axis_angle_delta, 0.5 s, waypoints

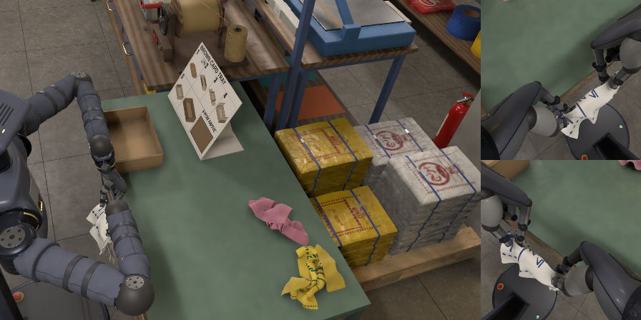R 317 -66 916, -53 23 -82, 85 20 -49, 0, tips 17 35 125, 21 51 126, 8 50 125, -10 42 56, -22 41 51. L 319 56 917, -53 -22 -82, -85 21 49, 1, tips 15 -36 124, 26 -50 126, 6 -54 126, -10 -43 56, -22 -42 51. Base. Camera 226 -1037 2270, 33 62 -72, 93 -36 11

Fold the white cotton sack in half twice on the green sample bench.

right position: 0.6 0.0 4.3; rotation: -0.35 0.50 0.79 0.1; thumb: 0.1 2.6 -1.0; index: -0.2 -1.5 -0.6; middle: -0.3 -1.0 -0.6; ring: 0.0 0.0 0.0; little: 0.0 0.0 0.0
left position: 0.5 0.0 4.2; rotation: 0.59 0.78 -0.21 0.1; gripper: 0.0; thumb: 0.3 -2.3 -1.0; index: -0.6 1.3 -0.6; middle: 0.0 1.2 -0.7; ring: 0.0 0.0 0.0; little: 0.0 0.0 0.0
base: 0.0 0.0 0.0
